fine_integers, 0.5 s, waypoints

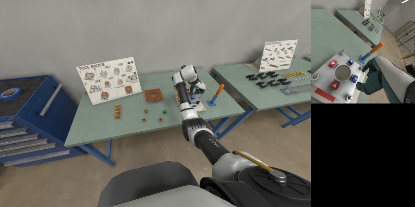R 553 -413 987, 0 0 -100, 4 -100 0, 20, tips 15 22 124, 15 72 125, 7 43 74, -10 40 66, -22 39 59. Base. Head -12 48. Camera 74 -20 1502, 65 -14 -75, -21 -98 0
55346,-41256,98675,31371,555,49,2014,1523,2215,12433,1521,7154,12527,663,4305,7381,-983,3990,6595,-2154,3940,5934,0,0,0,-2098,8382

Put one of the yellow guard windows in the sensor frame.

55350,-41251,98662,31372,554,48,7092,1534,-1231,12334,1527,10575,12439,660,4314,7401,-986,3999,6590,-2076,3888,5956,0,0,0,-2101,8381
